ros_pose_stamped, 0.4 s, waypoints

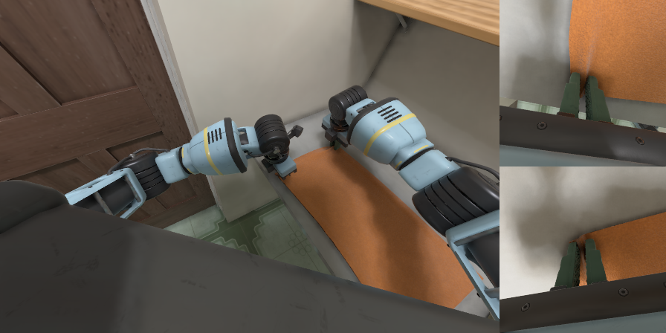R 683 -178 817, 21 -22 -95, -73 -69 0, 9. L 517 -7 817, 20 -23 -95, -73 -68 1, 9. Base. Head 14 55. Camera 180 18 1308, 56 14 -82, 24 -97 0
right_pose: {position: {x: 0.6831, y: -0.1784, z: 0.8171}, orientation: {x: 0.907, y: -0.392, z: 0.139, w: 0.059}}
right_gripper: {position: 0.0095}
left_pose: {position: {x: 0.5171, y: -0.0066, z: 0.8172}, orientation: {x: 0.906, y: -0.395, z: 0.140, w: 0.065}}
left_gripper: {position: 0.0093}
base: {forward: 0.0000, left: 0.0000, turn_left: 0.000}
head: {pan: 0.246, tilt: 0.960}

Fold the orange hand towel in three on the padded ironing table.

right_pose: {position: {x: 0.6791, y: -0.1824, z: 0.8127}, orientation: {x: 0.908, y: -0.391, z: 0.137, w: 0.057}}
right_gripper: {position: 0.0041}
left_pose: {position: {x: 0.5135, y: -0.0104, z: 0.8138}, orientation: {x: 0.905, y: -0.396, z: 0.140, w: 0.065}}
left_gripper: {position: 0.0044}
base: {forward: 0.0001, left: 0.0000, turn_left: 0.000}
